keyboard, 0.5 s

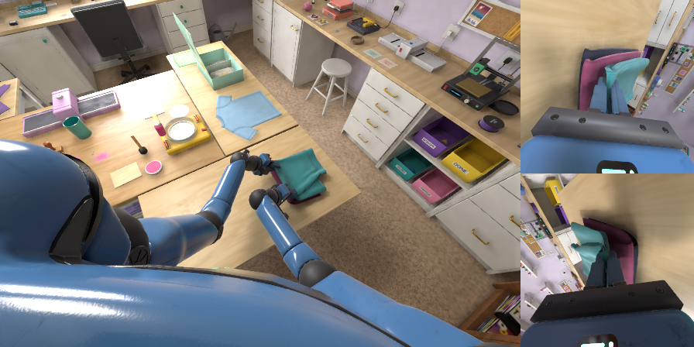R 140 818 410, 64 63 43, -57 77 -28, 9. L 75 818 549, 71 64 32, 57 -77 28, 10. Base. Head 18 58. Camera 875, 0 85 53, 100 0 0

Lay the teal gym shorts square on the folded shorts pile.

R> a8 f1 i1 q1 l1 x3 L> a12 s5 q1 l1 x4
